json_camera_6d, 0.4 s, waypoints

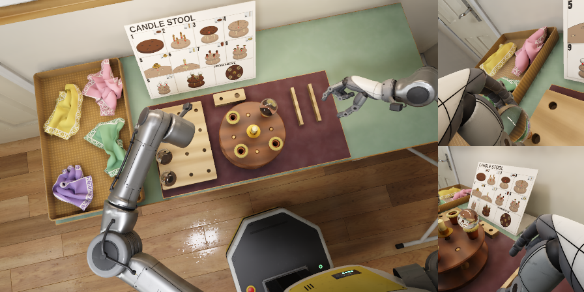R 363 -128 924, -46 49 74, -61 -78 14, 35, tips 13 16 134, 17 86 136, 7 47 80, -11 43 71. L -210 -50 984, -1 18 98, 95 30 -5, 51, tips 13 -15 134, 26 -82 135, 7 -83 135, -11 -47 60. Base. Camera 1087, 0 -18 -98
{"right": {"position": [0.363, -0.128, 0.924], "rotation": [-0.647, 0.383, -0.659, -0.608, -0.781, 0.143], "gripper": 0.035, "thumb": [0.013, 0.016, 0.134], "index": [0.017, 0.086, 0.136], "middle": [0.007, 0.047, 0.080], "ring": [-0.011, 0.043, 0.071]}, "left": {"position": [-0.210, -0.050, 0.984], "rotation": [0.301, -0.938, 0.172, 0.954, 0.297, -0.049], "gripper": 0.051, "thumb": [0.013, -0.015, 0.134], "index": [0.026, -0.082, 0.135], "middle": [0.007, -0.083, 0.135], "ring": [-0.011, -0.047, 0.060]}, "base": [0.000, 0.000, 0.000]}

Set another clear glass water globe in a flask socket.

{"right": {"position": [0.364, -0.128, 0.924], "rotation": [-0.647, 0.383, -0.659, -0.608, -0.781, 0.142], "gripper": 0.035, "thumb": [0.013, 0.015, 0.134], "index": [0.017, 0.086, 0.136], "middle": [0.007, 0.047, 0.079], "ring": [-0.011, 0.044, 0.071]}, "left": {"position": [-0.175, -0.056, 0.880], "rotation": [0.474, -0.867, 0.155, 0.881, 0.467, -0.083], "gripper": 0.036, "thumb": [0.014, -0.030, 0.132], "index": [0.025, -0.074, 0.134], "middle": [0.007, -0.075, 0.133], "ring": [-0.011, -0.047, 0.060]}, "base": [0.000, 0.000, 0.000]}
